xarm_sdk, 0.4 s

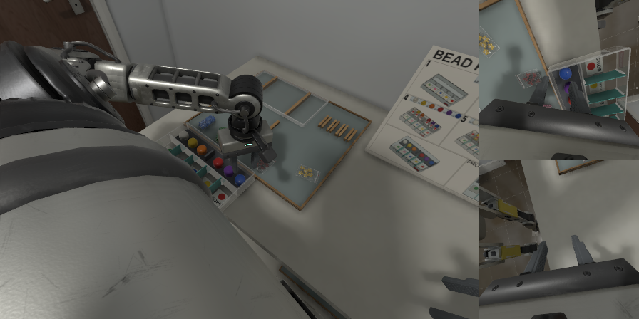R 350 -112 944, -4 50 -86, 100 9 0, 48. L 315 308 872, 1 0 -100, -92 40 -1, 39. Base. Head 50 53. Camera 88 57 1341, 39 46 -80, 77 -64 0
right.set_servo_cartesian([349.9, -111.8, 944.1, 179.9, -30.1, 95.1])
right.set_gripper_position(368)
left.set_servo_cartesian([314.6, 308.5, 872.0, -179.6, -0.1, -113.3])
left.set_gripper_position(304)
base.move(0.0, 0.0, 0.0)
head.move(50.0, 52.8)

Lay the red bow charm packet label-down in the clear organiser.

right.set_servo_cartesian([350.0, -111.7, 944.1, 179.9, -30.1, 95.1])
left.set_servo_cartesian([364.7, 311.9, 875.3, -179.6, 0.2, -146.1])
